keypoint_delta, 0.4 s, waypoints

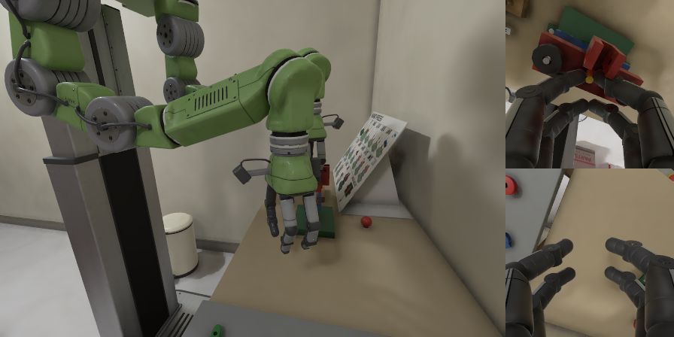R 52 234 365, -1 100 0, -24 0 97, 33, tips 18 -25 147, 18 25 146, -18 25 147, -18 -25 147. L 135 195 592, 0 100 0, 15 0 -99, 6, tips 18 10 147, 18 -12 146, -18 -8 145, -18 6 145. Base. Camera 345, -2 28 96, 100 6 0

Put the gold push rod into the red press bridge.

R500500500501500496499500505t500500500i500500500m500500500r500499500 L500501500499499504500499495r500500500 B500500500
